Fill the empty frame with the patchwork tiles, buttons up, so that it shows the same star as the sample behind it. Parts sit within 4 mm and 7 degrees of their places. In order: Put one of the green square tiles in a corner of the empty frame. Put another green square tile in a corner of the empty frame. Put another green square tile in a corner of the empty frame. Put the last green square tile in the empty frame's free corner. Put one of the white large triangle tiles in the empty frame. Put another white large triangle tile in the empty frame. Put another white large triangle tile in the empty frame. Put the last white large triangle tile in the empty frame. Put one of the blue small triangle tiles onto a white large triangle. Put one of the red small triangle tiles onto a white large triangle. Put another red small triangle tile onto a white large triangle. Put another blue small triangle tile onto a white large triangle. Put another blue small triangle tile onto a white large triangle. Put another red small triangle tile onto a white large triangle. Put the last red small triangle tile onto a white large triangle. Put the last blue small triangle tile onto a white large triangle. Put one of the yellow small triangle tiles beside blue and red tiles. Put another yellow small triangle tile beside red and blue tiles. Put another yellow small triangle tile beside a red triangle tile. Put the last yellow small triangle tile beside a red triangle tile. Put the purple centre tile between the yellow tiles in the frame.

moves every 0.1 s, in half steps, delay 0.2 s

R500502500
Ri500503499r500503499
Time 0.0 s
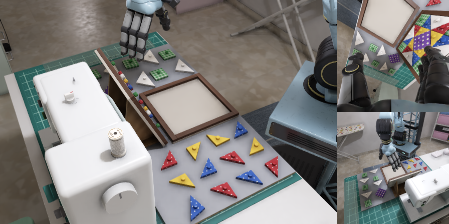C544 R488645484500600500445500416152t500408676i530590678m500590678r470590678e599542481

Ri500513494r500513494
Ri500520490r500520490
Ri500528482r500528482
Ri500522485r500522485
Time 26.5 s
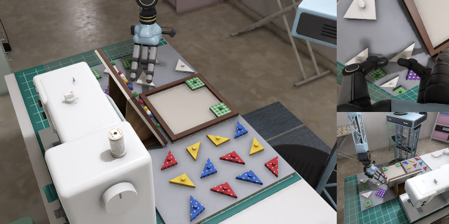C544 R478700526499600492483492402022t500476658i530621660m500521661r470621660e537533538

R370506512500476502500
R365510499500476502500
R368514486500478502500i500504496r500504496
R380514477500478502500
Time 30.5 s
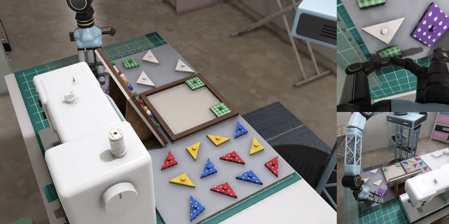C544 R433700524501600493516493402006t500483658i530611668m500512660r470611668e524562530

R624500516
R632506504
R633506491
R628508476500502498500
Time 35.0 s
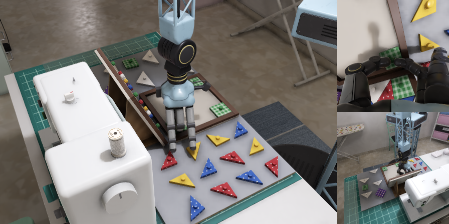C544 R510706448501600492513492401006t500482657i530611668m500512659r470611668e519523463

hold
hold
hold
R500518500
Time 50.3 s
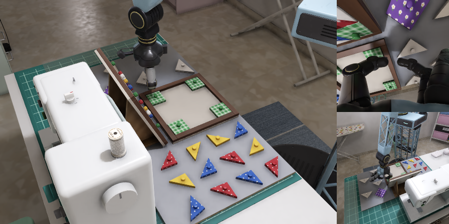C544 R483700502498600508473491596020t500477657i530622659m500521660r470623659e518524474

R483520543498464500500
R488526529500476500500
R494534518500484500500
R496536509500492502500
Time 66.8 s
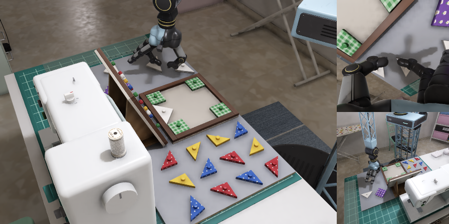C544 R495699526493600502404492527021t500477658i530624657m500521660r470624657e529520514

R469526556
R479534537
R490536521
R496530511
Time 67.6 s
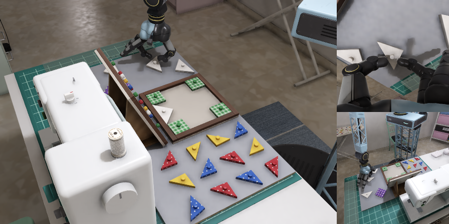C544 R488706540492600502404492526021t500477658i530624657m500521660r470624657e529529523

R500520498t500503500m500498500
R497530497t500506500m500495500
R497530495
Rm500495500
R500512500t500503500m500495500
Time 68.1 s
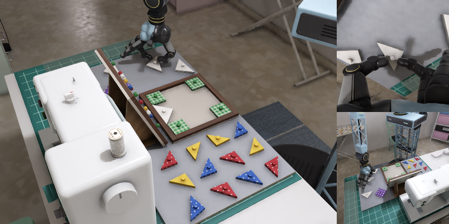C544 R487708540492600502404492527015t500480658i530624657m500518660r470624657e528531523

Rt500503500m500495500
Rt500503500m500495500
Rt500501500m500498500
Rt500501499i500498502m500497498r500498502
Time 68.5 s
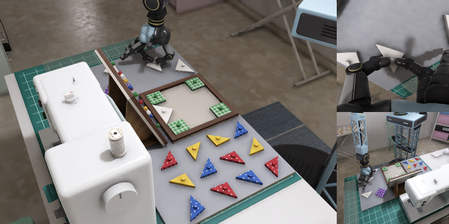C544 R487709539492600502404492527006t500483658i530624657m500513660r470624657e528532523

Rt500501498i500493505r500494505
Rt500503498i500493506m500496497r500493506
Ri500492506m500496498r500492506
R500508500i500492506r500492506
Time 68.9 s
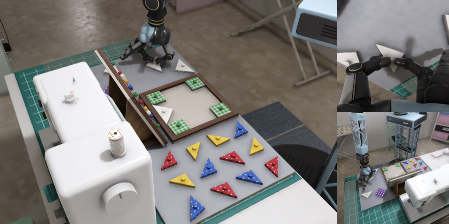C544 R487709539492600502404492527006t500483658i530620661m500512660r470621660e528532523

R500506500i500493505r500492506
Ri500493504r500493505
R502506502
R502504502
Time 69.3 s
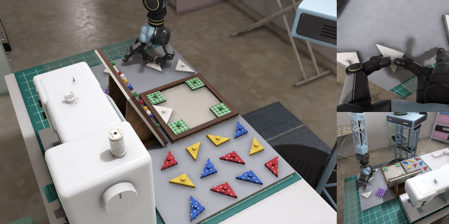C544 R487708539492600502404492527006t500483658i530612667m500512660r470612667e528531523

R502500502
R500496500
R507486492500498498500
R516474480500496498500
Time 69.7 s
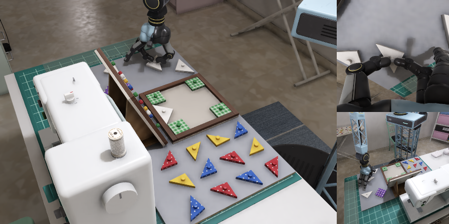C544 R488707540492600502404492527006t500483658i530608669m500512660r470609669e529530523

R535468462500494500500
R553474443500492500500
R570486427500488500500
R578496417500486500500
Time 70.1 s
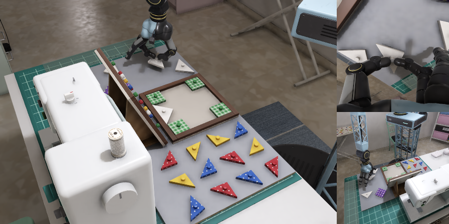C544 R492700534492600502403492524006t500483658i530608669m500512660r470609669e531521519

R586504414500486498500
R589508411500486498500
R591512409500486498500
R591512409500486498500
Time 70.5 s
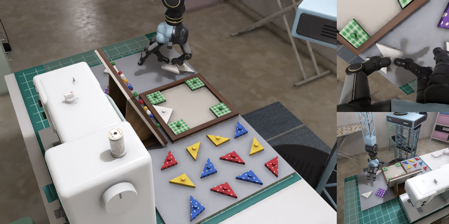C544 R508697518492600501401492515006t500483658i530608669m500512660r470609669e530515511

R585512412500486500500
R580512417500488500500
R568514428500488498500
R555514443500490498500
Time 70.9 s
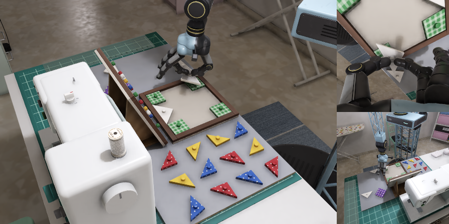C544 R525698500491600501401491505006t500483658i530608669m500512660r470609669e527515500

R542518458
R531524473498496498500
R519528486
R509526494
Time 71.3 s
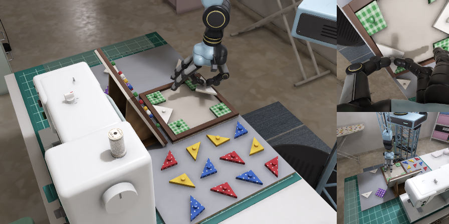C544 R536699489492600501400492500006t500483658i530608669m500512660r470609669e524518493

R503520497
hold
hold
hold
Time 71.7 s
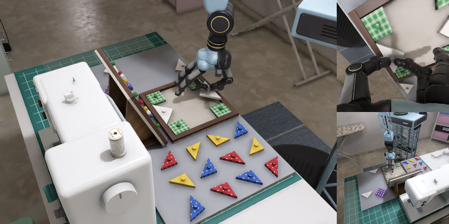C544 R537702488492600500400492499006t500483658i530608669m500512660r470609669e522520493

R504514499500498500500
R505520497
R505526497
R502526500
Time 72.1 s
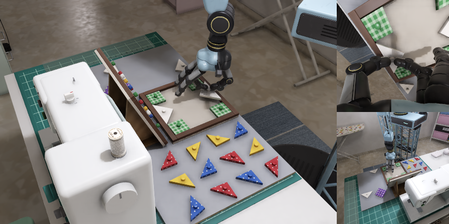C544 R538702488492600499400492498006t500483658i530608669m500512660r470609669e522521493

R502524502
R503522503
R503520503e495512507
R502516502e497510505
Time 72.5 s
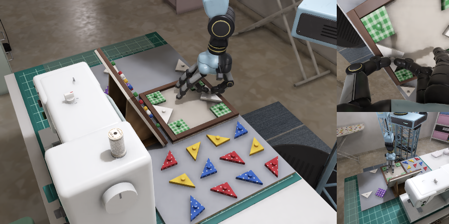C544 R538705487493600499400492498005t500483658i530608669m500512660r470609669e521525494

Re498504502
R502512500
hold
hold
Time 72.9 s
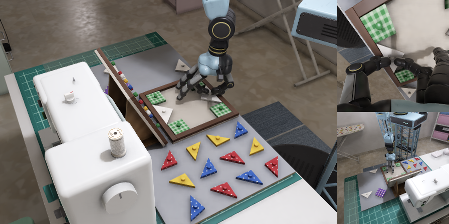C544 R539707488492600499400492498006t500484658i530608669m500513660r470609669e520526494

hold
Rt500501499m500498499
R500508502t500499500m500499500
R500506502m500501500
R500504500t500499500
R500496500t500498500m500502500
R498488502t500496500i500505497m500505500r500505497
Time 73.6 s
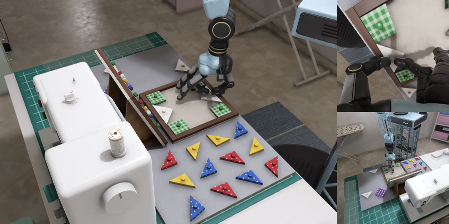C544 R539706488492600499400492498006t500483658i530608669m500513660r470609669e520525494

R492486518500498502500t500493500i500510494m500508500r500510493
R482492539500496500500t500495500i500510493r500512491
R465496565500494500500i500510492m500504500r500510492
R453498586500492500500i500507494r500507494
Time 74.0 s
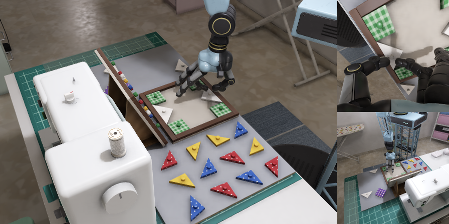C544 R538702490492600500400492497016t500479658i530615665m500518660r470615665e523520497

R447502604500492500500i500506495
R442504611500490500500
R442508611500490500500r500501499
R444512602500492500500r500501499
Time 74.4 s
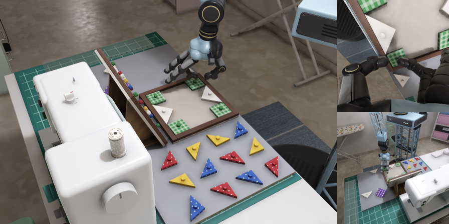C544 R529700507492600499401492492021t500477657i530623658m500521660r470623658e530517512

R456516587500494500500
R464520571500494502500
R474526551
R483534534500498502500
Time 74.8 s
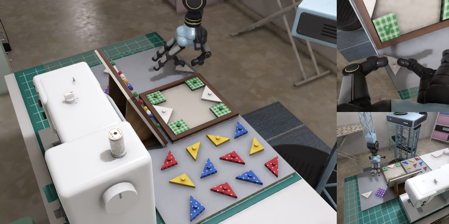C544 R519701527493600499401493486021t500477658i530624657m500521660r470624657e536518527

R492534518500498500500
R498528511
R499518504
hold
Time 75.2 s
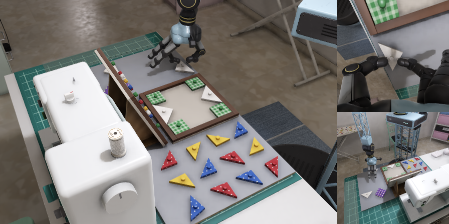C544 R516705533492600498402492483021t500477658i530624657m500521660r470625657e536523531

hold
hold
R500518502t500504500m500496500
R501526504t500505500m500495500
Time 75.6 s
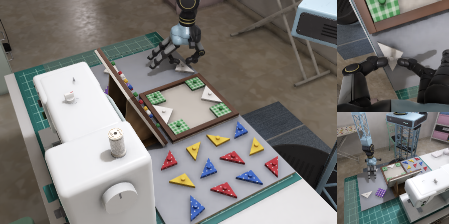C544 R516706534492600499402492483021t500477658i530624657m500521660r470625657e536523531

R501526504m500495500
R500518502t500504500m500495500
Rt500503500m500495500
Rt500503500m500495500
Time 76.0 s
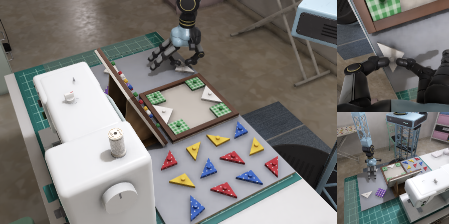C544 R516708534492600498402492483012t500481658i530624657m500516660r470625657e535526532

Rt500504500m500495500
Rt500501500m500498500
Rt500501499i500499502m500497498r500498502
Rt500501498i500495504m500496497r500494505
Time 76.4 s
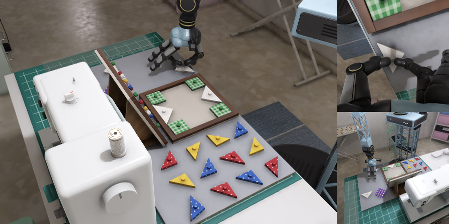C544 R516708534492600499402492483006t500483659i530624657m500512661r470625657e535526532

Rt500503498i500493506m500495497r500493506
R500508500i500492506r500492506
R500506500t500503499i500493505m500496498r500492506
R498500502i500493505r500492506
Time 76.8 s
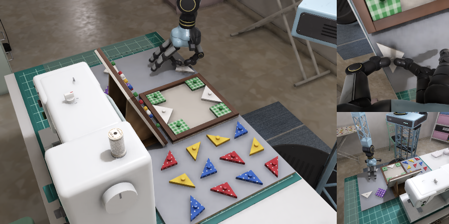C544 R516708534492600499402492483006t500483658i530618662m500512660r470618662e535526532

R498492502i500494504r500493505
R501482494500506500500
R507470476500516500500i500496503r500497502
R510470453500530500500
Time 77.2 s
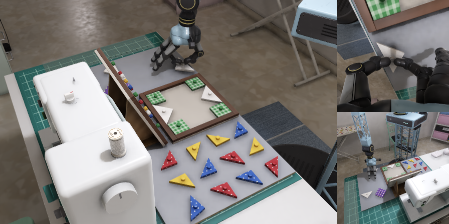C544 R516705534492600499401492485005t500483658i530611667m500512660r470610668e537523531

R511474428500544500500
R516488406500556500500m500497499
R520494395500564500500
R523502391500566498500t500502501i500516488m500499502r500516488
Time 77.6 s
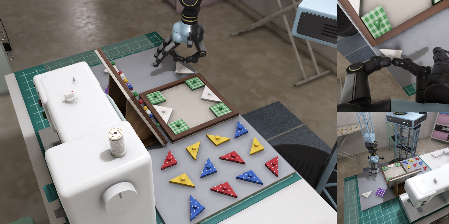C544 R518698521492600501401492513000t500485657i530608669m500508658r470608669e533515518

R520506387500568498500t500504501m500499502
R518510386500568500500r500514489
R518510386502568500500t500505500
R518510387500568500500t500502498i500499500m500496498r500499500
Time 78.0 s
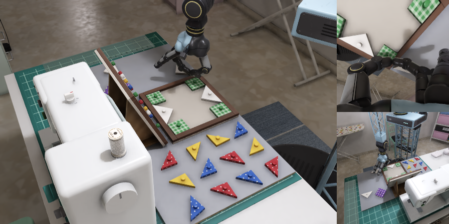C544 R522697499493600504418492557000t500487659i530623659m500508660r470623659e527514498

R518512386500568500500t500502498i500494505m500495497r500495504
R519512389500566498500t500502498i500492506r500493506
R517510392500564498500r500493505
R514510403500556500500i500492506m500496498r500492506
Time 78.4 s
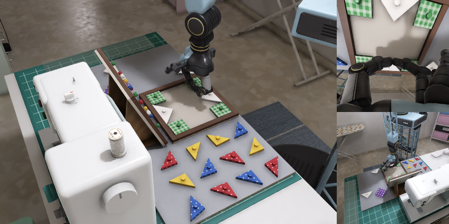C544 R526698477496600507454492588000t500488658i530619661m500507660r470620661e523514478

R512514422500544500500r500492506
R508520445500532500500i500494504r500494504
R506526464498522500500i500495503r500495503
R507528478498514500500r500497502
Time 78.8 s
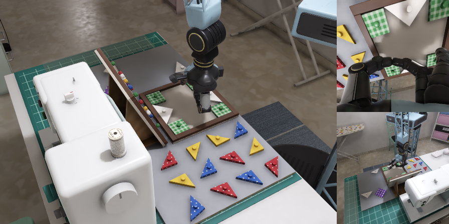C544 R528698460499600508485491599000t500488658i530611667m500507660r470611667e522515465

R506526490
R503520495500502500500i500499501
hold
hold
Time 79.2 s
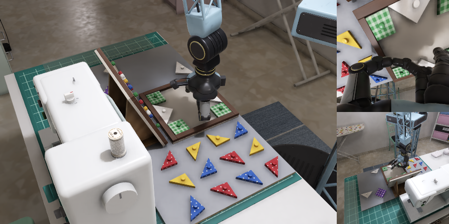C544 R529701457499600508492492599000t500488658i530608669m500507660r470608669e520519465

hold
R498506517500490500500t500501499i500501499m500498499r500501499
R494502538500478500500t500496499i500508495m500504499r500508495
R489500570500462500500t500491500i500514490m500511500r500514490
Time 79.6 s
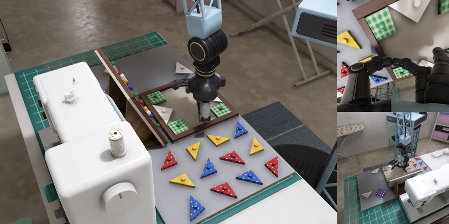C544 R529701458499600508490492599000t500488658i530608669m500507660r470608669e520519465

R483500592500448500500t500490500i500514489m500513500r500514489
R475502610500438500500i500510492r500508493
R472504617500432500500r500504496
R474508624500430500500r500505496
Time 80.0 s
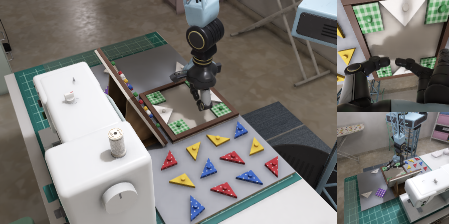C544 R526700474496600507458492590016t500479658i530622659m500519660r470621660e522517477

R477510630500430500500
R475508630500430500500
R477504628500432500500r500501499
R477504618500434500500
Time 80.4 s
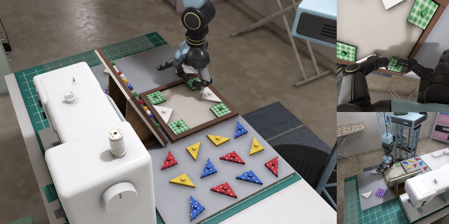C544 R521699500494600505420492559020t500477658i530625657m500521660r470625657e525516497

R481508609500440500500
R485516589500448500500
R487522570500460502500
R492532547500472502500
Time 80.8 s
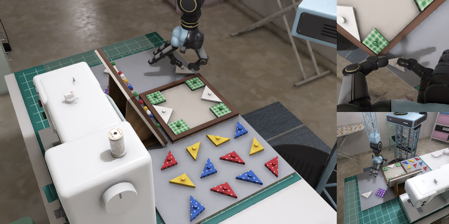C544 R517699521493600502402493520020t500477658i530625657m500521660r470625657e532516517

R495538532500482500500
R498536519
R500530508500496500500
R500520502
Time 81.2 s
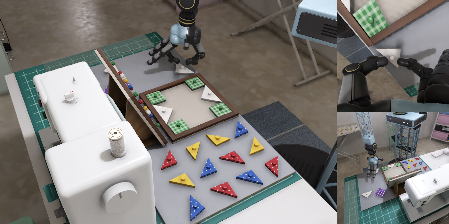C544 R515704529493600500400493505020t500477658i530625657m500521660r470625657e533521525

hold
hold
hold
R499520504t500504500m500497500
R497530507t500505500m500495500
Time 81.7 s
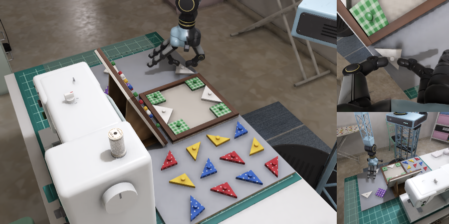C544 R515705529492600500400492505020t500477658i530625657m500521660r470625657e533522525

R497530507t500505500
R499520504t500504500m500495500
Rt500503500m500495500
Rt500503500m500495500
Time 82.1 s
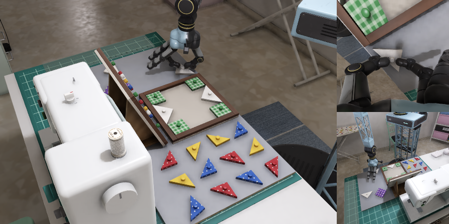C544 R515708530493600500400493505011t500482658i530625657m500516660r470625657e532526526

Rt500504500m500495500
Rt500504500m500495500
Rt500501499i500499501m500498499r500499501
Rt500501498i500496503m500496497r500495504
Ri500494505r500493506
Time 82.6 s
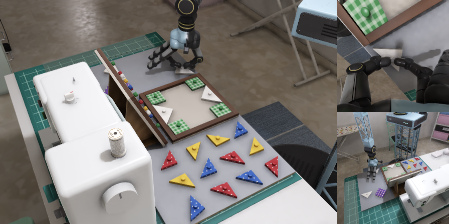C544 R515708530492600500400492505005t500484659i530625657m500512661r470625657e532525526

Ri500494505r500493506
Ri500492506m500497498r500492506
R500508500i500492506
hold
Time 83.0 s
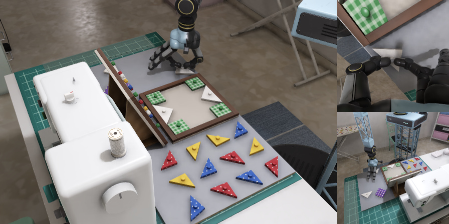C544 R515708530492600500400492505006t500483658i530619662m500512660r470618663e532526526

R500506500i500495503r500495503
R500504500
R500500500i500496502r500496503
R502494502
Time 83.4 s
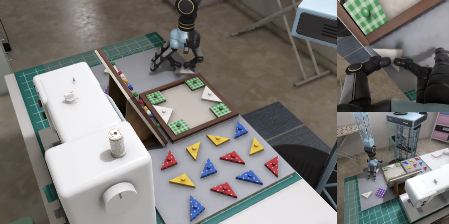C544 R515708530492600500400492505006t500483658i530611668m500512660r470611667e532525526

R501484496500494500500
R497472488500486500500
R493470475500472500500
R490474465500458500500
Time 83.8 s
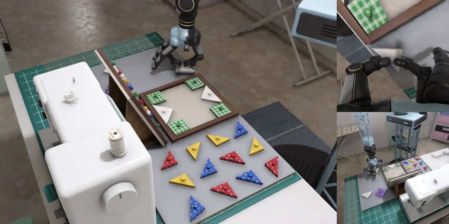C544 R515704530492600500400492502006t500483658i530608669m500512660r470608669e534520525

R490486453500446500500
R486494446500440500500
R487504441500436500500
R486510444500434500500
